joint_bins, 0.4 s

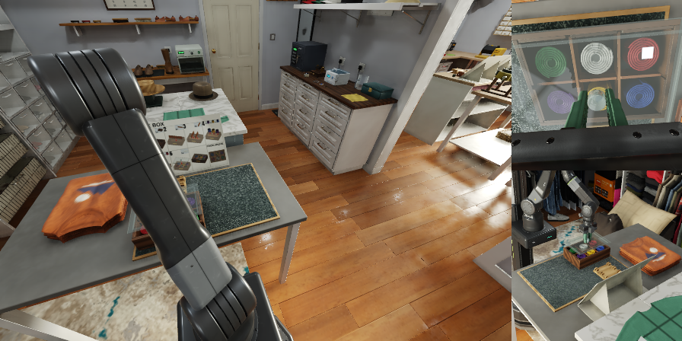R joints -26 36 94 0 51 26, 498 140 144, 0 0 -100, 0 100 0, 23. Torso joints 472. Base. Camera -88 -27 728, 72 -25 -64, -33 -94 0

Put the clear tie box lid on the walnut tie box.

127 135 132 128 117 129 0 128 128 128 128
